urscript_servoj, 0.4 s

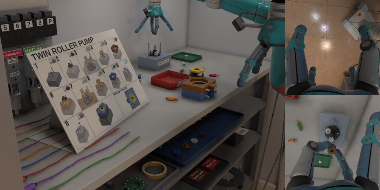R joints 86 84 -84 40 104 -96 59, 446 -693 181, -1 0 -100, 8 -100 0, 15, tips 0 -14 123, 90 0 114, 0 14 123, -90 0 113. L joints 88 69 -50 105 -72 112 -30, 419 280 265, 0 0 -100, 0 -100 0, 126, tips 0 73 123, 73 0 123, 0 -73 123, -73 0 123. Torso joints 408. Base. Camera 808 846 484, -18 -91 -37, -98 19 1
servoj([1.4935, 1.4651, -1.4662, 0.6957, 1.8065, -1.6727, 1.0368]) # right
rq_move(225) # right
set_thumb([0.000, -0.014, 0.123]) # right
set_index([0.090, 0.000, 0.114]) # right
set_middle([0.000, 0.014, 0.123]) # right
set_ring([-0.090, 0.000, 0.113]) # right
servoj([1.5314, 1.2044, -0.8656, 1.8250, -1.2526, 1.9533, -0.5201]) # left
rq_move(0) # left
set_thumb([0.000, 0.073, 0.123]) # left
set_index([0.073, 0.000, 0.123]) # left
set_middle([0.000, -0.073, 0.123]) # left
set_ring([-0.073, 0.000, 0.123]) # left
set_torso([0.408])
set_base([0.000, 0.000, 0.0000])

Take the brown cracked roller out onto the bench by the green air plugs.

servoj([1.4523, 1.7473, -1.4345, 1.2624, 1.8526, -1.6049, 1.3151]) # right
rq_move(254) # right
set_thumb([0.000, -0.012, 0.122]) # right
set_index([0.092, 0.000, 0.113]) # right
set_middle([0.000, 0.011, 0.122]) # right
set_ring([-0.090, 0.000, 0.114]) # right
servoj([1.5311, 1.2053, -0.8650, 1.8261, -1.2522, 1.9529, -0.5199]) # left
set_base([0.000, 0.000, 0.0002])
